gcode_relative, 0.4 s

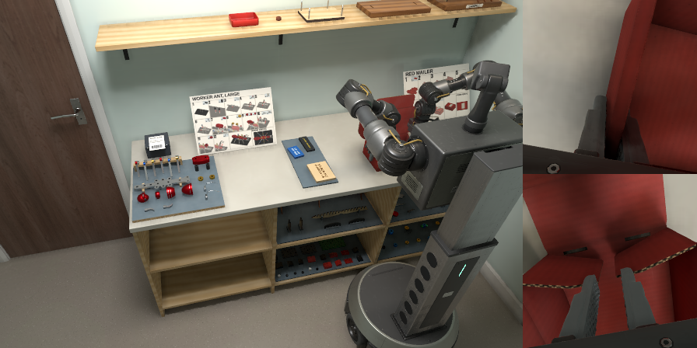R 483 -162 879, 0 1 -100, -100 2 0, 23. L 476 56 835, 21 -1 -98, -2 -100 0, 9. Base. Camera -801 983 2037, 72 -20 -66, -27 -96 0

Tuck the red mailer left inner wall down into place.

T1 G91 G1 X0.0 Y0.0 Z0.0 A0.0 B0.0 C0.0 S26.9
T2 G91 G1 X0.1 Y0.2 Z-5.9 A0.0 B0.0 C0.0 S7.8
